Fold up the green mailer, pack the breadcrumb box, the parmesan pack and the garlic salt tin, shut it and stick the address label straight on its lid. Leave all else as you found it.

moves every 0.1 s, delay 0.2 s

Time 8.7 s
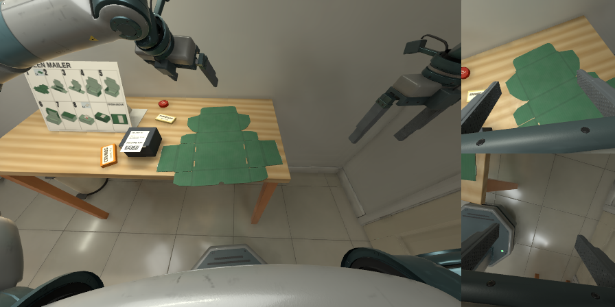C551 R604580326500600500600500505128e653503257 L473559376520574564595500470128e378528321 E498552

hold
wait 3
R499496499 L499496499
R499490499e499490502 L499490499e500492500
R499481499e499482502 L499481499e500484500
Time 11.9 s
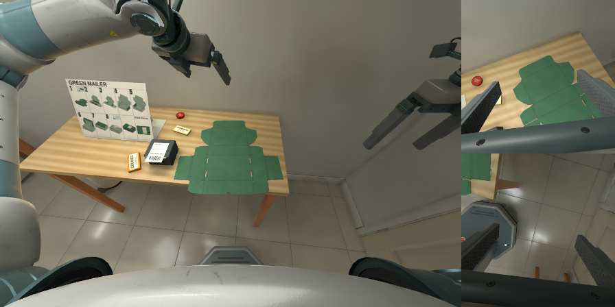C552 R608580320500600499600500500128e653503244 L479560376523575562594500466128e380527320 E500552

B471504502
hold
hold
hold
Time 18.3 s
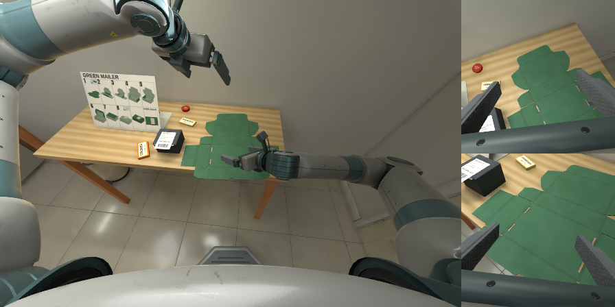C551 R503631353455563563588519545128e617600311 L479559376523574563594500466128e382527326 E500552

R501519472486512496500e475491521
R504516475488511495500e478491519
R505513479490510495500e481491517
R506510482492508495500e483492514
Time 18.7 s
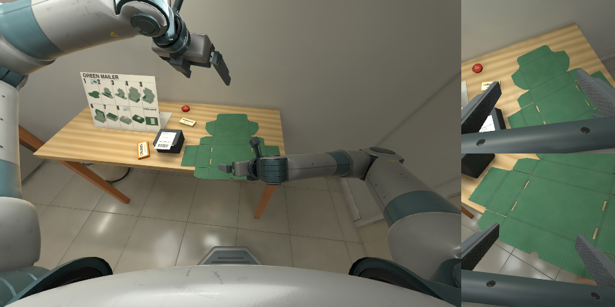C551 R502639344465576555593523528128e609598318 L479559376523574563594500466128e382528326 E500552

R506508485494507496500e486493512
R505506487496506496500
R505505490497505497500e490495508
R504503493498504498500
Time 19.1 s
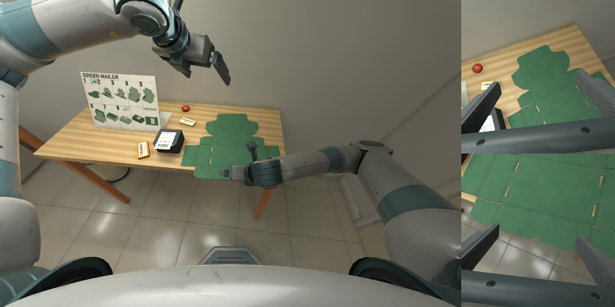C551 R504643338474582550596521516128e603595322 L479559376523574563594500466128e382527326 E500552

hold
R501500497499501499500
hold
hold
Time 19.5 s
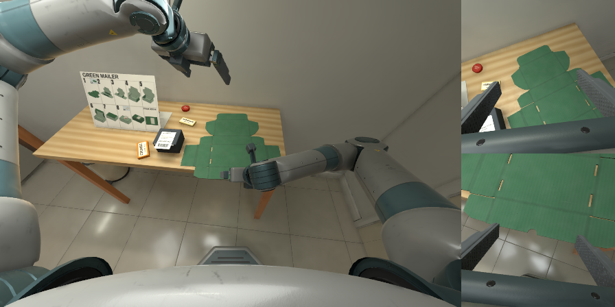C551 R505644336478584549598519511128e601594325 L479559376523574563594500466128e382527325 E500552

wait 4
R501499498
hold
hold
hold
R500499499
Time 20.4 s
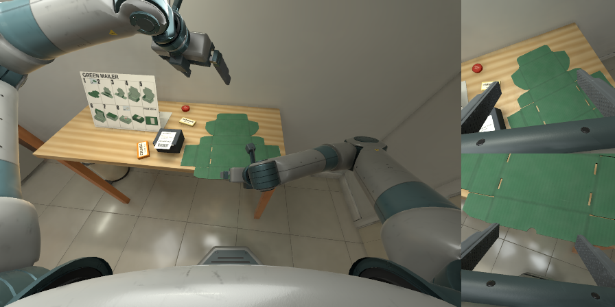C551 R505644335479585549598518511128e600594325 L479559376523574563594500466128e382527326 E500552

hold
L502500498499500499500
L505502496498500497500
L508505494496500495500
L512507492495501493500e499508501
L515509489493501491500
L518510486491501488500
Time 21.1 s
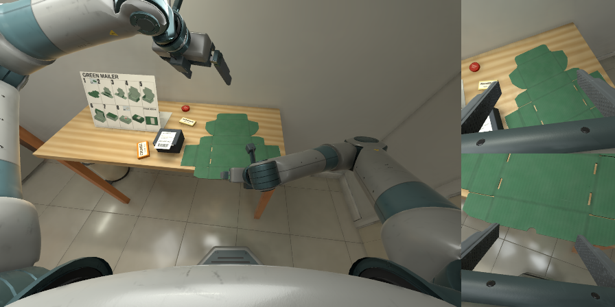C551 R505644335479585549598518511128e600594325 L481560376525575561594496466128e382529326 E500552

L522511483489501485500e496514501
L525511480486500483500
L528510477484500481500e495517500
L531510474482500478500
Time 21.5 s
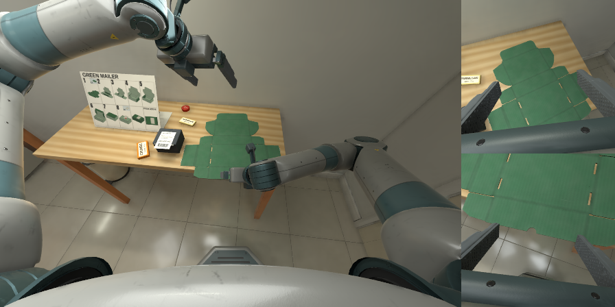C551 R505644335479585549598518511128e600594325 L486563372534577555593484466128e381531326 E500552

L533507473480499476500e494523499
L535503471477498474500
L535498469475497472500e494524498
L536493467472497470500
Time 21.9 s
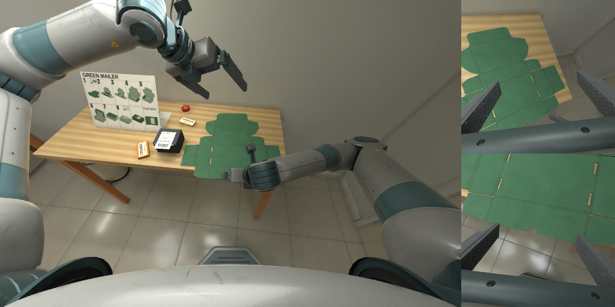C551 R505644335479585549598518511128e600594325 L495566365550576541586458472128e380537326 E500552

L535487468470496469500e492530496
Re501498500 L533480470467495467500e492531496
L530473473464494466500
L526465477461493465500e491534493
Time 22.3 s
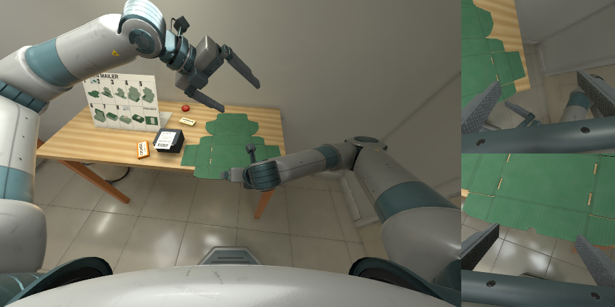C551 R505643335479585549598518511128e600594325 L506565356571566523570429491128e378544326 E500552

L520460483459492464500e491537492
L514454491456491462500e491537490
L507451501454490461500
L498447512451490460500e491540488
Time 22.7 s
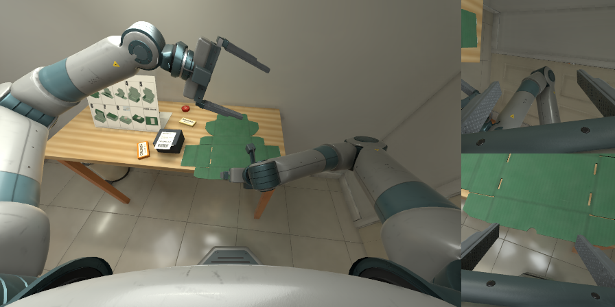C551 R505645335479585549598518511128e600594325 L514557349590542507539412528128e375555324 E500552

L488447524449489460500
L478448535447489459500
L469452546445488458500
L460458558443488457500
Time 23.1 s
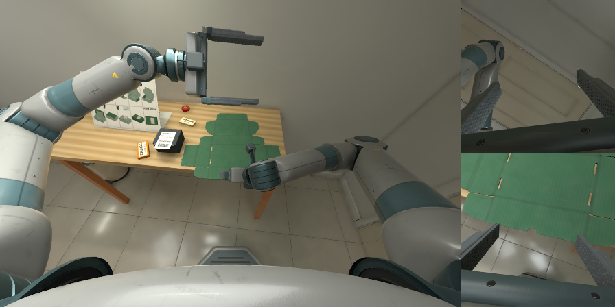C551 R505644335479585549598518511128e600594325 L515540351600505506499430572128e372564320 E500552

L453467568442488456500
L450477574441489457500e500528490
L452487575443490459500
L458497573445492462500
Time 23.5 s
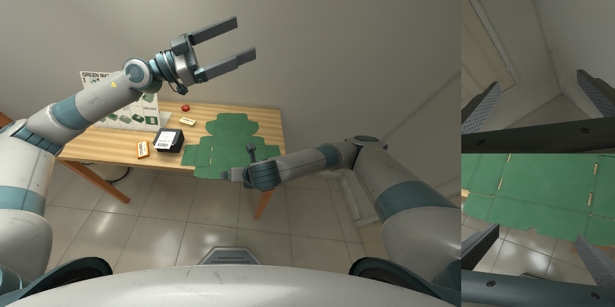C551 R505643335479585549598518511128e600593325 L504527367592470526470490595128e369573315 E500552

L467505567448493466500
L477512561451495470500
L486516554454496474500
L493521548455496476500
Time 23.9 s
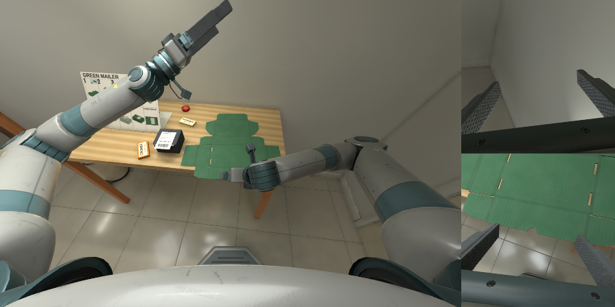C551 R505644335479585549598518511128e600594325 L490525390573460556472557577128e370578314 E500552

L498524542456496479500
L502530535456496481500
L504534529457496483500
L505538522457496485500
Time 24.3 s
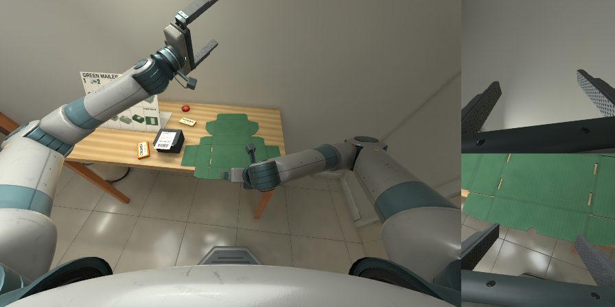C551 R505644335479585549598518511128e600594325 L486531406561474575491592539128e373574319 E500552

L507541515457495487500
L507544508457494488500
L508547501457493490500e515472514
L509550495457493491500
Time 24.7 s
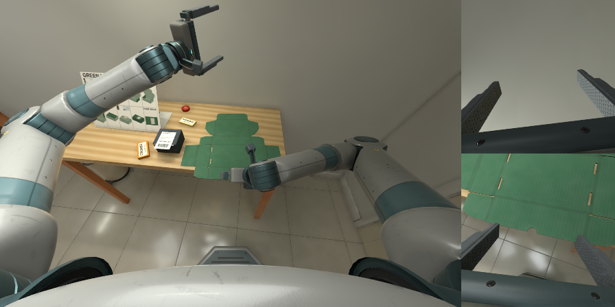C551 R505644335479585549598518511128e600594325 L487544415555505584510599488128e378565324 E500552

L508552491457491492500e517472514
L508556487455489493500e520475514
L507562485453485493500e525477516
Re501499500 L507571486449480493500e533483519
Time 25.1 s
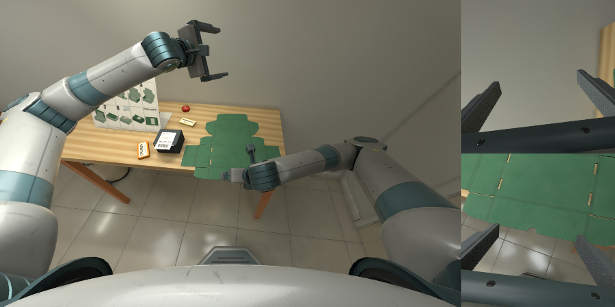C551 R505644335479585549598518511128e600594325 L490559415550536578522582447128e383557328 E500552

L507579489449474492500e540492521
L506582493452470493500e545500521
Re501500500 L505578498458468495500
L504574498464467497500e547510518
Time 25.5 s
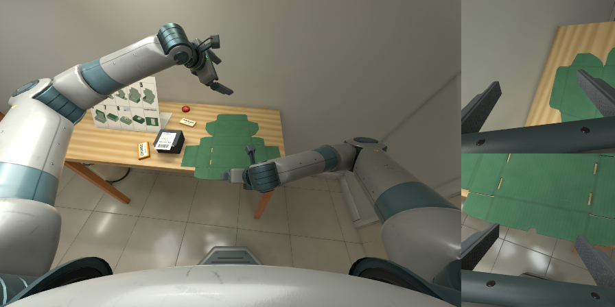C551 R505644335479585549598518511128e600594325 L492582411540570559543543421128e393553334 E500552

L503570497469467499500
L502564496473468500500e544513513
L502558495476470501500
L501554492478471502500
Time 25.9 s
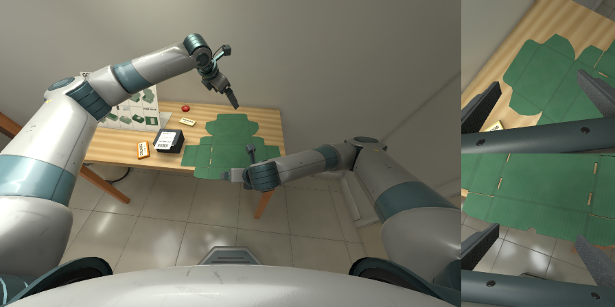C551 R505644335479585549598518511128e600594325 L493604411526588539571510430128e406556339 E500552

L502549490480472503500e539514507
L501544489482474503500
L501539488485476504500
L501534488487478504500e531510503
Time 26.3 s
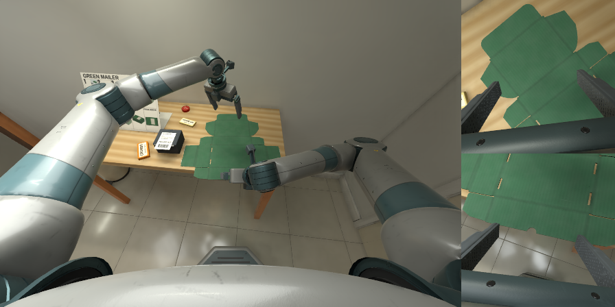C551 R505645335479585549598518511128e600594324 L494621410516595525587498452128e415561341 E500552

L501530487488480504500
L500526487489481504500
L500523488491483504500
L501519489492486504500
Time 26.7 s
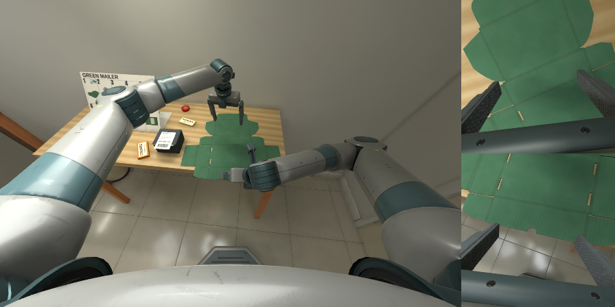C551 R505644335479585549598518511128e600594324 L494632406508599512597495475128e424564342 E500552

L500515490494488504500
L501512491495490503500
L500509492496492502500e512502501
L500506495497494502500
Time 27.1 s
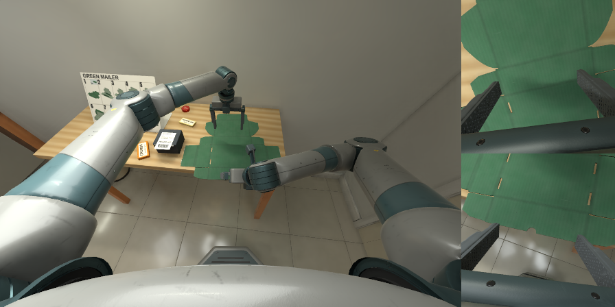C551 R505645335479585549598518511128e600594324 L495639403502600504600498492128e431567342 E500552

L500503496
hold
hold
L499499499
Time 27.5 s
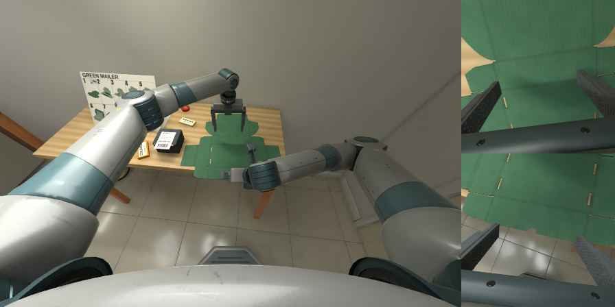C551 R505644335479585549598518511128e600594325 L495641401500600500600500500128e433567342 E500552

hold
hold
R502510496503499502460 L501507498500500500482
R504520493505498503460 L502515497
R507529490507497504460 L503522496
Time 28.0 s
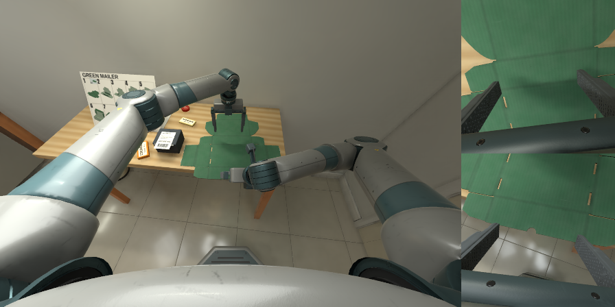C551 R505644335479585549598518511128e600594325 L495641401500600500600500500126e434567342 E500552

R508532489509497505460e525523471 L504524496
R508533489509496505460 L504525495
R507533489509496506460 L504525496
R506532493508496505460 L503526496
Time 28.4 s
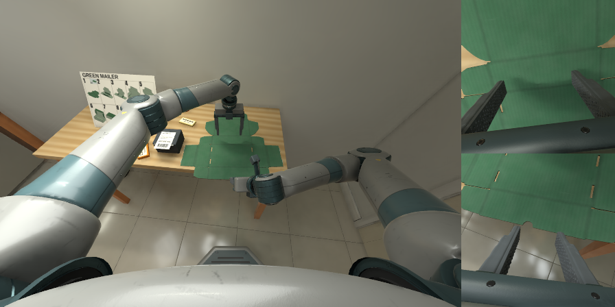C551 R507653333474580554597521515048e605600318 L496648401499600499600501500110e435570342 E500552

R505530497507497504480 L503525496
R505528501506498503500e515510480 L501519497
R504525504505498502500 L500514498
R502518511 L499509499
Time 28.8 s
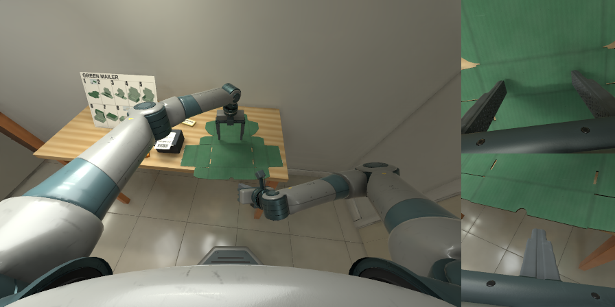C551 R509663331468574559595525520000e612607309 L497656400499600499600501500110e437575341 E500552

R501511518502499501500 L499507499
R500506524 L499506499
R500503526 L499506499
R500501519e501490508
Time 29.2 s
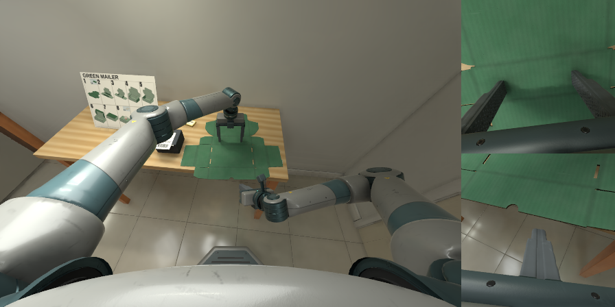C551 R510669336466571562594526523000e615608306 L497660400500600500600500500109e438577340 E500552

R500500511 L499506499500500500500
hold
hold
hold
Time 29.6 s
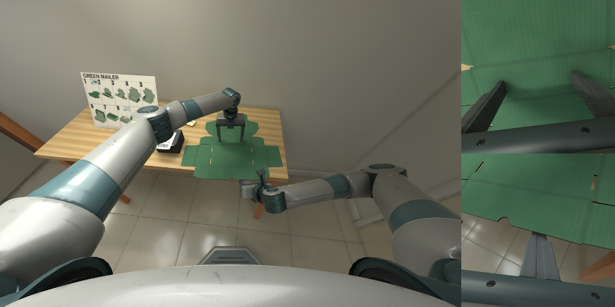C551 R510669341466571562594526523000e616606308 L497660400500600500600500500109e438578341 E500552

hold
hold
R499499500
R499500501
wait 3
R499495500
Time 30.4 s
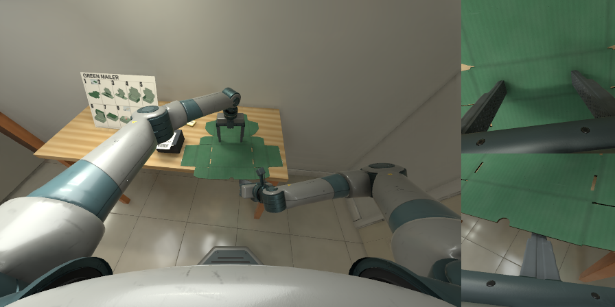C551 R510670342466571562594526523000e615605308 L497660401500600500600500500109e438578341 E500552

R499491501
R499487501
R499484501
R499478502
R499473503e501485510
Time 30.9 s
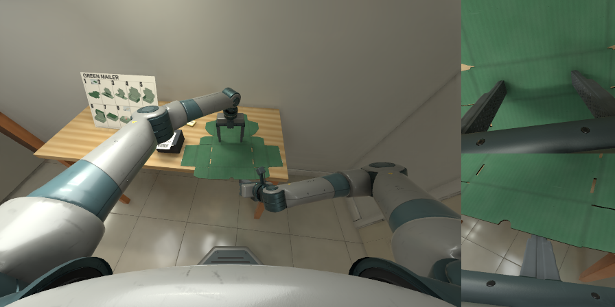C551 R510668342466571562594526523000e616605309 L497660401500600500600500500109e438578341 E500552

R499469505
R499466506
R499465508
R499465509e501477514
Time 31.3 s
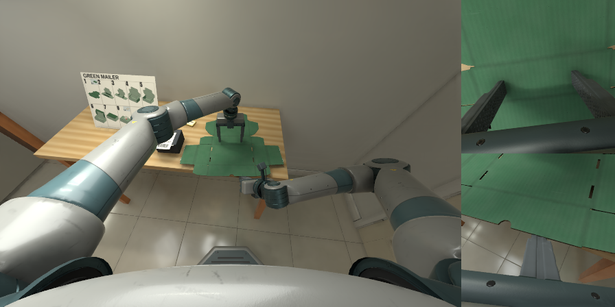C551 R510660343466571562594526523000e616600312 L497660401500600500600500500109e438578341 E500552

R499465511
R499465513 L499506498
R499465515
R499466517e502472514
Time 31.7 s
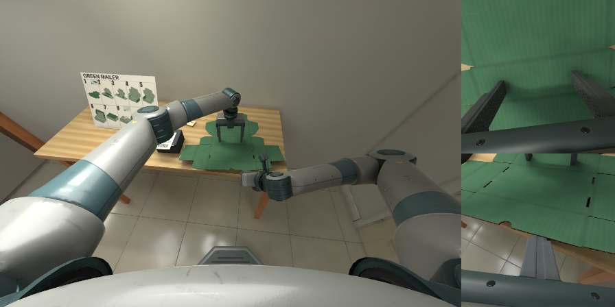C551 R510649346466571562594526523000e616593316 L497660401500600500600500500109e438578341 E500552

R499467519
R499469520
R499469522
R499471523
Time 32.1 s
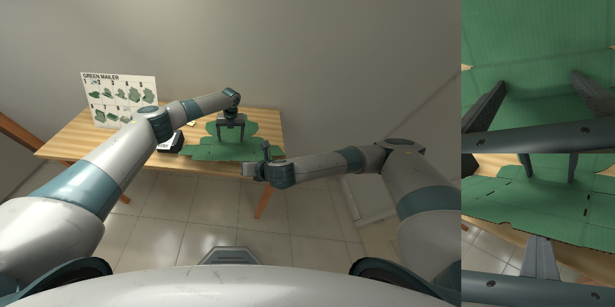C551 R510639351466571562594526523000e617585319 L497660401500600500600500500109e438578341 E500552

R499471525
R500474525e502474508
R500476525
R499478524
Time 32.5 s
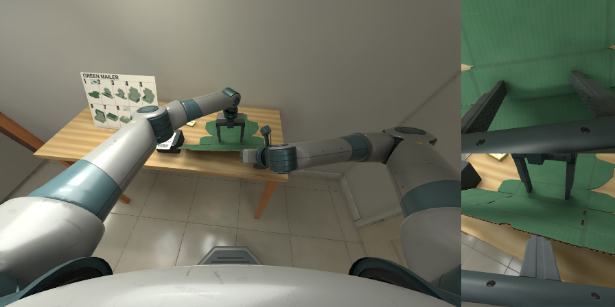C551 R510631357466571562594526523000e617580321 L497660400500600500600500500109e438578341 E500552

R499482522
R499486518
R500490512
R500495506
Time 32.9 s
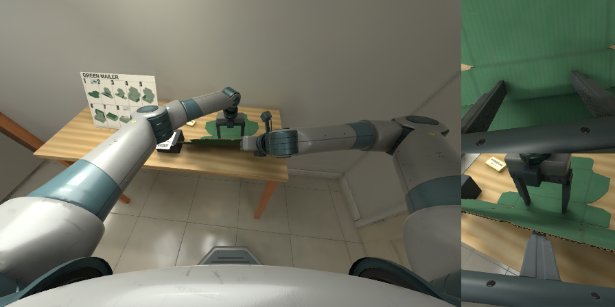C551 R510624364466571562594526523000e617572323 L497659400500600500600500500109e438577340 E500552

hold
hold
hold
R499508489
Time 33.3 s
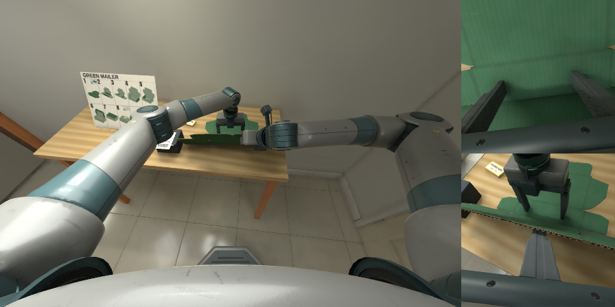C551 R510622367466571562594526523000e617570324 L497659400500600500600500500109e438577340 E500552

R499517477e500515496
R500526467
R500530464
R499533465
R499536467e499532489
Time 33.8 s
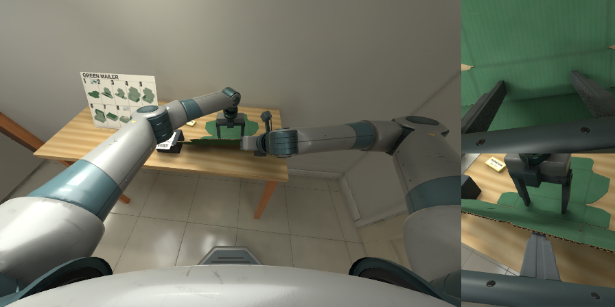C551 R510626362466571562594526523000e617574323 L497660400500600500600500500109e438577340 E500552

R499538470
R499540472
R499542475
R499544478e499532484
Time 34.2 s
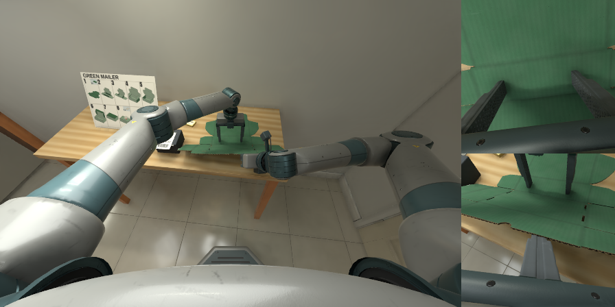C551 R510638351466571562594526523000e617587318 L497660400500600500600500500109e438578340 E500552

R499545482
R499546485
R499543488e499525485
R500540492
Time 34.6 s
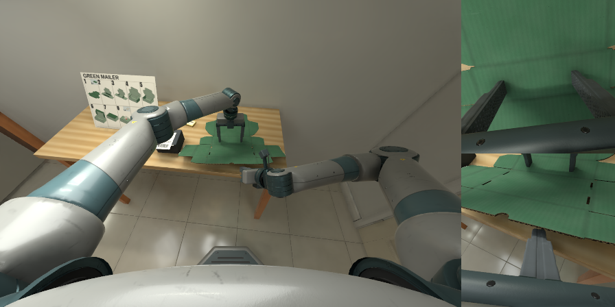C551 R510652345466571562594526523000e616597313 L497660400500600500600500500109e438578340 E500552

R499534495
R499528497
R499518498
R499510499
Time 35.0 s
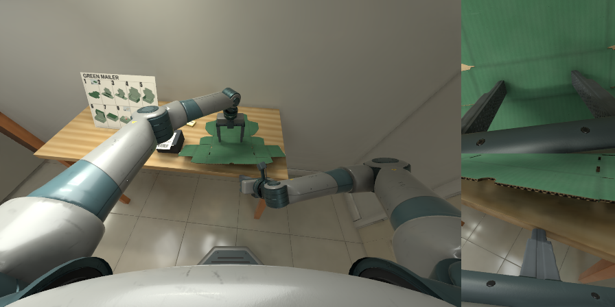C551 R510664342466571562594526523000e616604309 L497660400500600500600500500109e438578341 E500552

hold
hold
hold
hold
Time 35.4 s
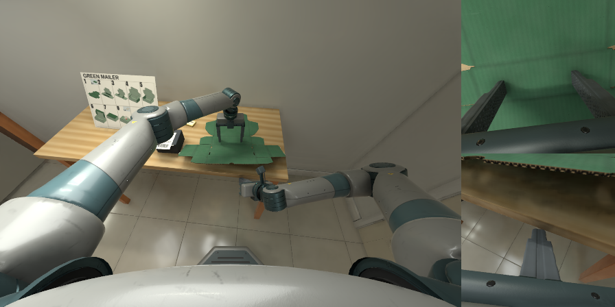C551 R510668342466571562594526523000e616605308 L497660400500600500600500500109e438578341 E500552

R503500498 L499496497
R506502496 L499487496
R509503494e509497496 L500477495
R509504493 L500470493501500500470
R510504492 L499471485e485486503
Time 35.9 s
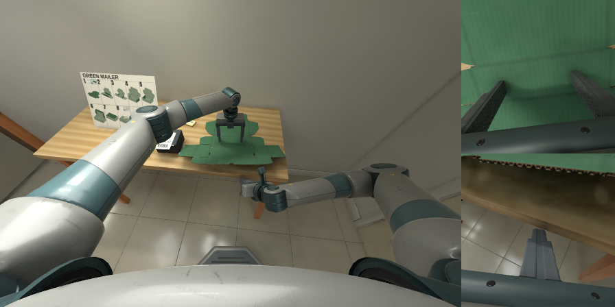C551 R511668341466571562594526523000e617605306 L497658399500600499600500500110e437577340 E500552

R510504493 L499477475
L498482468
R504501497 L499485465
L499489464
